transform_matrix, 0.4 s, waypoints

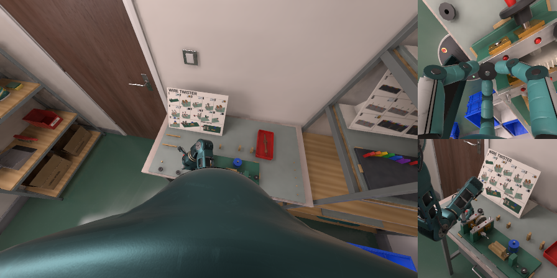R 355 111 125, 1 0 -100, 35 -93 0, 27, tips 0 -23 151, 19 11 150, -18 10 151. Base. Camera 96 4 919, 50 3 -87, 7 -100 0
matrix: 0.935 0.355 0.007 0.355 0.355 -0.935 0.002 0.111 0.007 0.000 -1.000 0.125; gripper: 0.027; thumb: 0.000 -0.023 0.151; index: 0.019 0.011 0.150; middle: -0.018 0.010 0.151
base: 0.000 0.000 0.000

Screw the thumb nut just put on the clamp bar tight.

matrix: 0.860 0.510 -0.003 0.355 0.510 -0.860 0.004 0.111 -0.001 -0.005 -1.000 0.124; gripper: 0.024; thumb: 0.000 -0.023 0.150; index: 0.017 0.010 0.150; middle: -0.016 0.009 0.150
